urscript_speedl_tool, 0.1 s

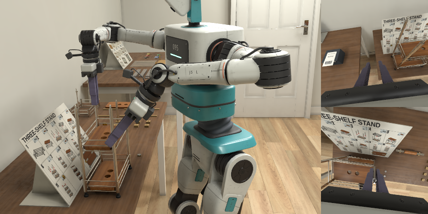R -287 422 1409, 0 100 0, 11 0 99, 11. L -166 425 1008, -64 77 6, 10 0 100, 32. Base. Camera 729, -1 31 95, 100 4 0

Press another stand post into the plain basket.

speedl(in_tool([0.002, 0.002, 0.008, 0.00, 0.00, 0.00]), a=5) # right
rq_move(255) # right
speedl(in_tool([0.000, 0.000, 0.000, 0.00, 0.00, 0.00]), a=5) # left
rq_move(190) # left
set_base([0.000, 0.000, 0.00])
